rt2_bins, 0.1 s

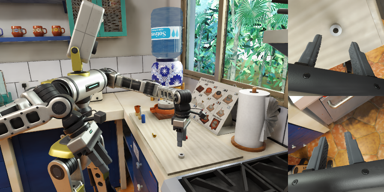R 358 -353 196, 49 13 -87, 25 -97 0, 31. L 533 19 97, 0 0 -100, -17 -98 0, 50. Base. Camera 622 -776 531, -30 92 -27, 95 30 -4

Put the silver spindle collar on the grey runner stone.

0 128 128 128 128 128 128 184 128 128 120 128 128 129 139 128 128 128
